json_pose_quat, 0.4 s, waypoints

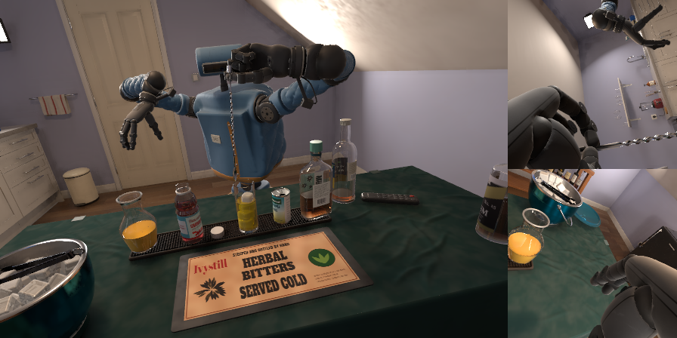R 562 1 1018, 0 0 -100, 100 0 0, 96, tips 17 -13 122, 29 106 123, 6 107 125, -18 107 121. L 599 454 1210, 92 -36 -17, 28 88 -39, 0, tips 17 -37 107, 24 -51 109, 6 -45 63, -14 -43 56. Camera 1030 834 1218, -74 -57 -37, -58 81 -9
{"right": {"position": [0.562, 0.001, 1.018], "rotation": [0.000, 0.707, 0.707, -0.001], "gripper": 0.096, "thumb": [0.017, -0.013, 0.122], "index": [0.029, 0.106, 0.123], "middle": [0.006, 0.107, 0.125], "ring": [-0.018, 0.107, 0.121]}, "left": {"position": [0.599, 0.454, 1.210], "rotation": [0.597, -0.010, 0.763, -0.246], "gripper": 0.000, "thumb": [0.017, -0.037, 0.107], "index": [0.024, -0.051, 0.109], "middle": [0.006, -0.045, 0.063], "ring": [-0.014, -0.043, 0.056]}}

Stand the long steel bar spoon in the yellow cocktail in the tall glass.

{"left": {"position": [0.545, 0.404, 1.198], "rotation": [0.524, 0.174, 0.739, -0.387], "thumb": [0.019, -0.044, 0.104], "index": [0.023, -0.043, 0.103], "ring": [-0.013, -0.042, 0.057]}}
